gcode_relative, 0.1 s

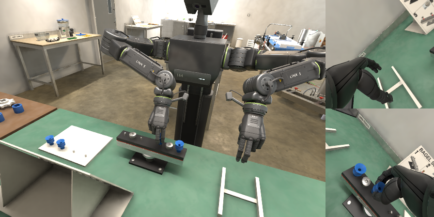R 534 -5 130, -1 -1 -100, 99 17 -1, 18, tips 13 24 104, 20 54 104, 6 56 105, -8 36 46, -18 35 42. L 533 253 168, 0 0 -100, -100 -4 0, 66, tips 12 0 105, 20 -78 106, 5 -79 105, -8 -34 55, -18 -33 50. Base. Camera 1001 158 537, -82 -29 -50, -36 93 5

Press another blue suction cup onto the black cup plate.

T1 G91 G1 X0.2 Y0.2 Z-1.7 A0.0 B0.0 C0.0 S2.9
T1 M100 (middle) -0.4 -0.9 -0.2
T2 G91 G1 X0.0 Y0.0 Z0.0 A0.0 B0.0 C0.0 S66.0
